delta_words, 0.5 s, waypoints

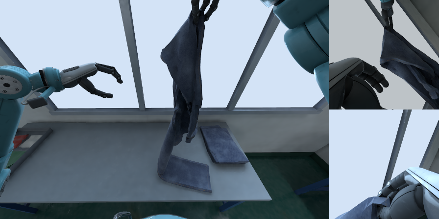R 106 1 459, -10 85 51, 87 -18 46, 1, tips 13 41 122, 24 55 125, 5 58 126. L -180 191 349, 57 75 33, -51 64 -57, 46, tips 15 -16 124, 21 -77 125, 4 -78 125. Base. Head 0 40. Camera 893, 0 64 77, 100 0 0

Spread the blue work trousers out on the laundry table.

R up 2 near 1 tipaway 0 close 1t505524489i496484493m500488494 L near 1 close 1t500500500i500500500m500500500 B500500500
